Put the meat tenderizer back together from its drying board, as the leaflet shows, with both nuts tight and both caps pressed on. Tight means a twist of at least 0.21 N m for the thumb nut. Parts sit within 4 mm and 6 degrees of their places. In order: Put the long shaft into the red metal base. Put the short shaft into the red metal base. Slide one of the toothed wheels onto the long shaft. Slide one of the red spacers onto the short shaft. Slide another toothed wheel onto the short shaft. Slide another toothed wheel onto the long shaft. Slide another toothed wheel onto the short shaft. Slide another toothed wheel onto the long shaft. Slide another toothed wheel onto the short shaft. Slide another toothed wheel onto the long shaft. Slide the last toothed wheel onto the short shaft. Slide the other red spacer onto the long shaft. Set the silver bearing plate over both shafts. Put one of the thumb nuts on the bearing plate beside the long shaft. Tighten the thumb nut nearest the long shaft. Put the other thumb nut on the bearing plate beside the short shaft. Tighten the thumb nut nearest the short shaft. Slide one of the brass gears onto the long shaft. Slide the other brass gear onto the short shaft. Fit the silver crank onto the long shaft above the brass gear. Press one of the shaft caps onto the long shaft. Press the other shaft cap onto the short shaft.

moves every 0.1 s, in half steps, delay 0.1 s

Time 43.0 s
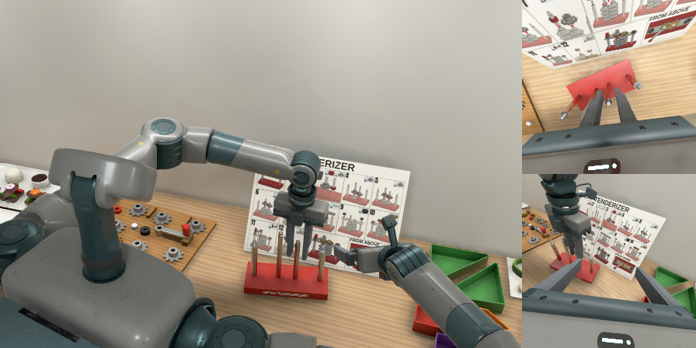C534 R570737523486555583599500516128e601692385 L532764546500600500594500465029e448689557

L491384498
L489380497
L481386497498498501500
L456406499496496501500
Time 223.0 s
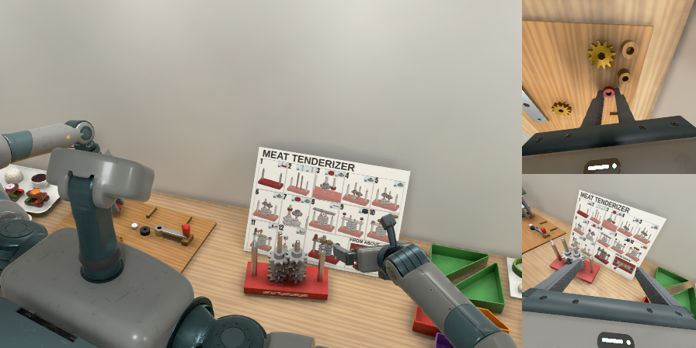C534 R569737523486555583599500516128e601694385 L401786618533594493519500598025e331705554

L501428498
L510420491500502500500
L520420482500504500500
L532424473500506500500
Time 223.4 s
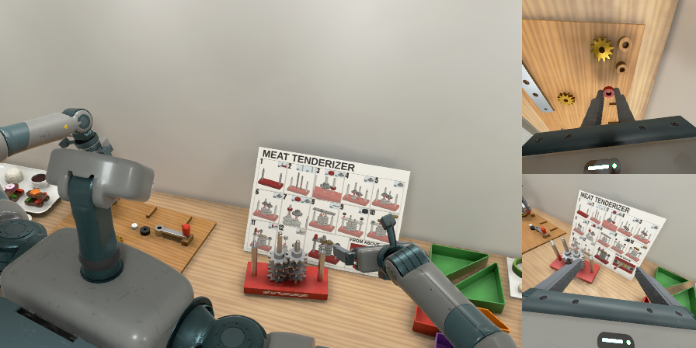C534 R569737523486555583599500516128e601694385 L402775618533594494520500598025e330702554

L540428464500508500500
L554434453500510500500
L568440445500514500500e516478512
L583450432498516501500
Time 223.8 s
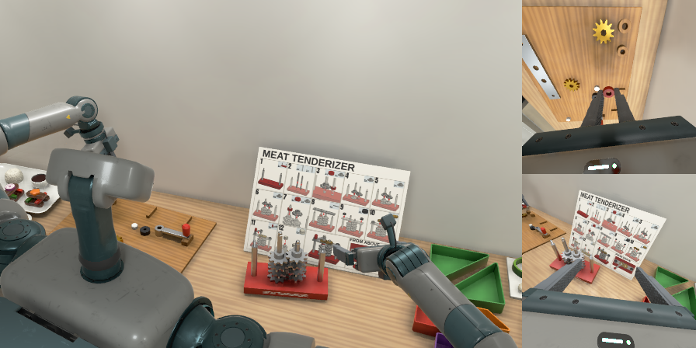C534 R569737523486555583599500516128e601694385 L409764613533594493524499597025e330699554

L594456427498516501500
L597458422498518499500
L597456422499518498500
L597454422499522498500e547482527
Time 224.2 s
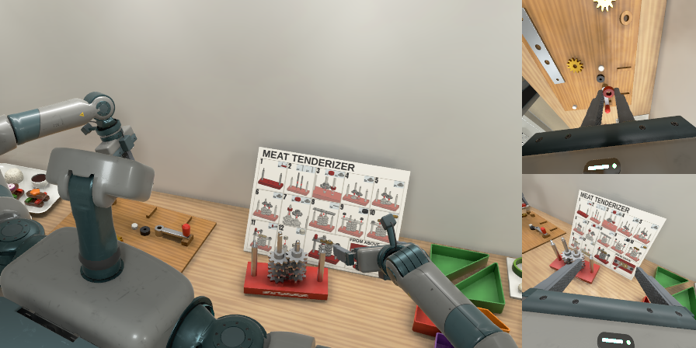C534 R570737523486555583599500516128e601694385 L423757602532594489532500595025e333696556

L597452422500524500500
L600454424500528500500
L603454427500530500500
L606456430499534498500
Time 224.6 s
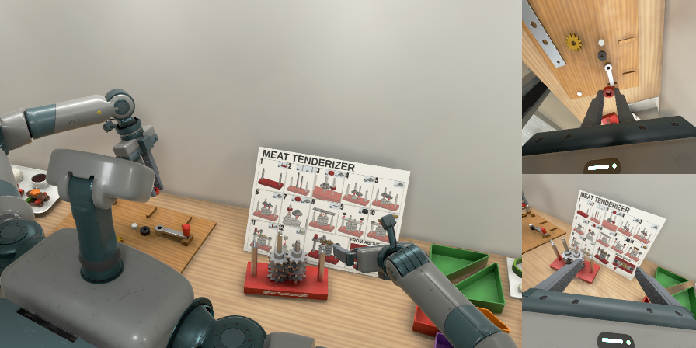C534 R569737523486555583599500516128e601694385 L438750590530594486545500590025e341693561

L605456435498538499500
L606458439498542499500e603476539
L602458442500544500500
L603458443500544500500
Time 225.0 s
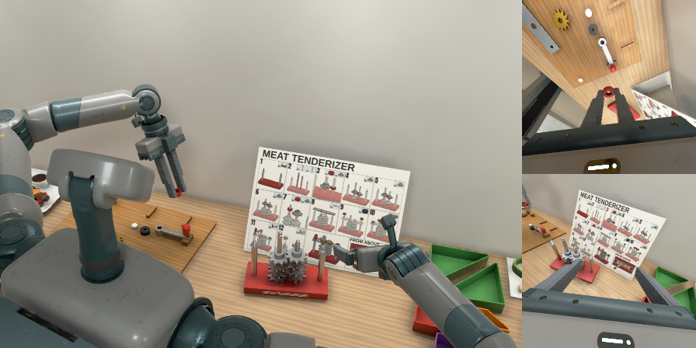C534 R570737523486555583599500516128e601694385 L455744580527594479562500578025e355690567

L602458442500544500500
L604458441500544500500
L603462444499544498500
L601466446501544498500
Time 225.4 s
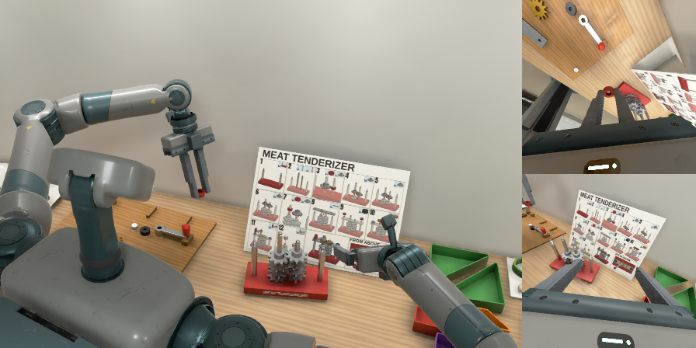C534 R570737523486555583599500516128e601694385 L471737572520594473579500561025e372686571

L600472448501544498500
L598478447502544499500e631484500
L595484446500544500500
L591488447500544500500
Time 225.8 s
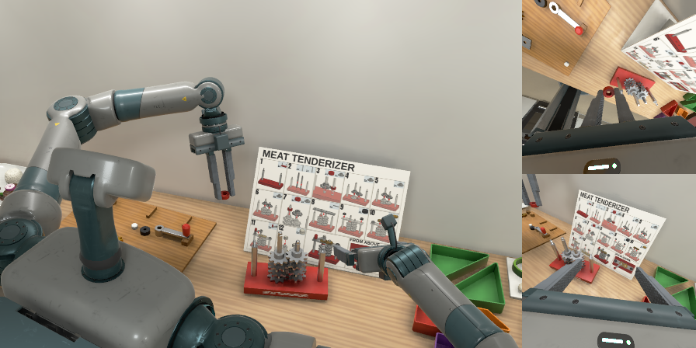C534 R570737523486555583599500516128e601694385 L487733564514594469591500541025e392684573

L587490448500544500500
L588492450499544498500
L586494450501544498500
L584498451501542498500
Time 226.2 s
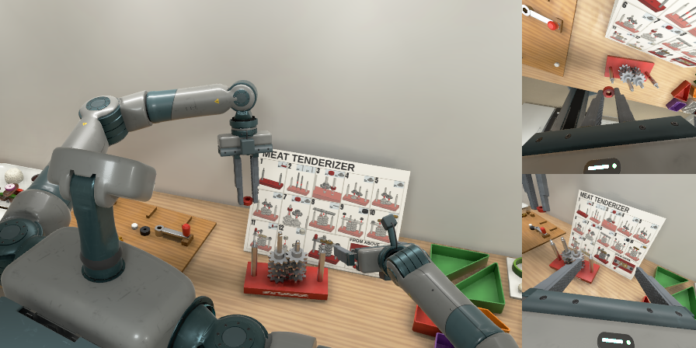C534 R570737523486555583599500516128e601694385 L501732556506594466598500518025e412683571

L580502450502540499500
L569508455500536500500
L558514462500532500500
L545522474500524500500
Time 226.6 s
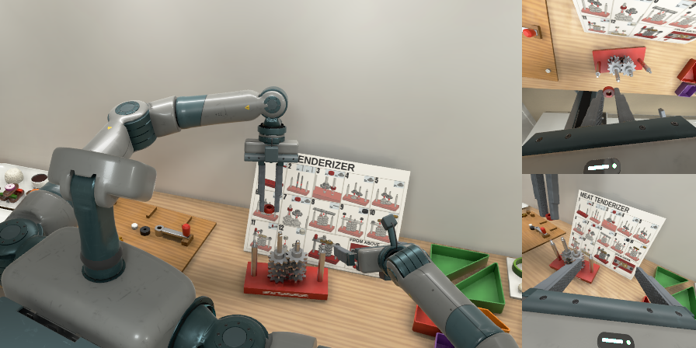C534 R570737523486555583599500516128e601694385 L514733549499594466600500496025e430683566

L535528482501518498500
L522536490501512498500e535514484
L511540493
L501538496
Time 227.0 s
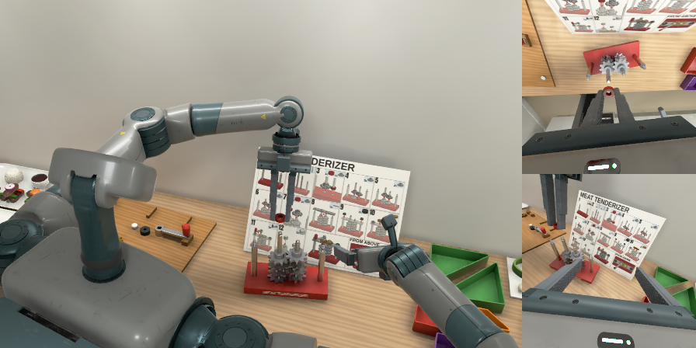C534 R570737523486555583599500516128e601694385 L520738546495594467599500486025e438685562

L497530497
L497522497500500500500
L498514499
L498508499
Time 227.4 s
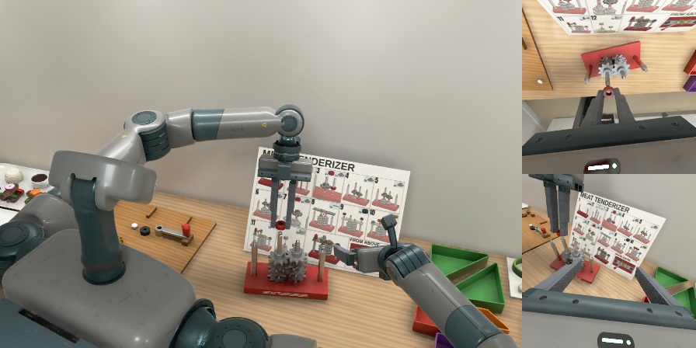C534 R570737523486555583599500516128e601695385 L520743546495594467599500485025e439687562

hold
hold
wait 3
L496498501
L494498502
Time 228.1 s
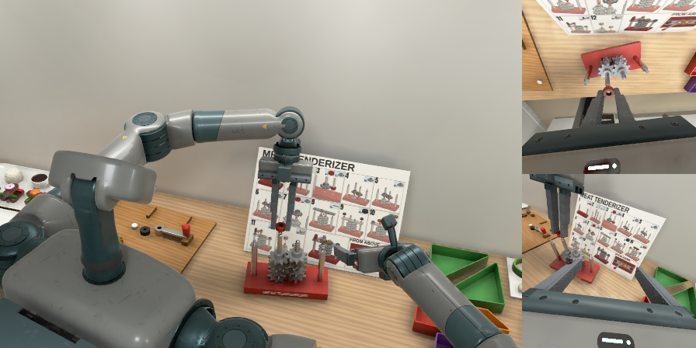C534 R570737523486555583599500516128e601695385 L520743546495594467599500485025e439688562

hold
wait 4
L496500499
L496502499
L496504499
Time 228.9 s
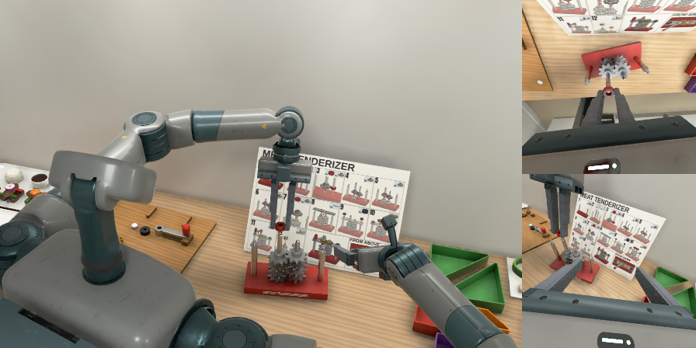C534 R570737523486555583599500516128e601695385 L520743546495594467599500485025e439688562

L496506499
L495508497
L495510497
L495512497
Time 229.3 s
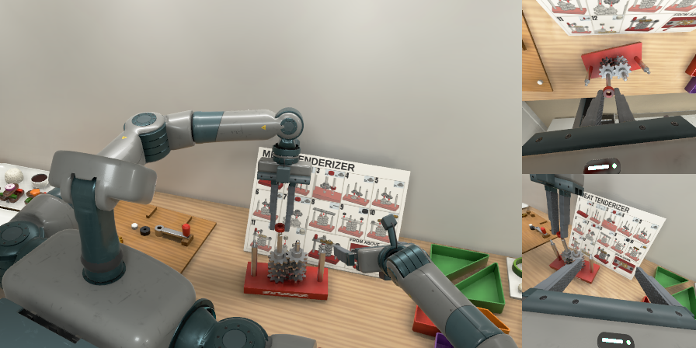C534 R570737523486555583599500516128e601695385 L520745546495594467599500485025e438688563

L498512499
L498514499
L498512501
L498512499
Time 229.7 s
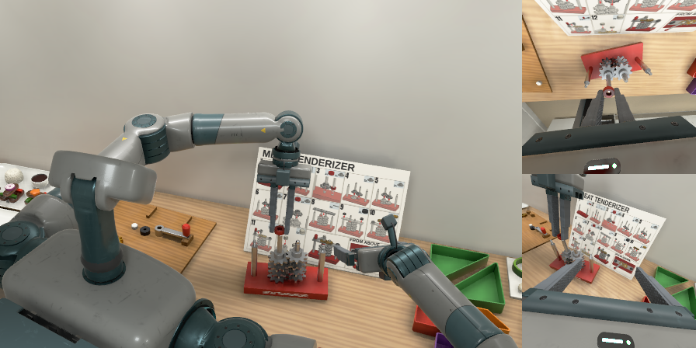C534 R570737523486555583599500516128e601695385 L519747546495594467599500485025e438690563

L498512501
L496512499
L496512501
L496510501
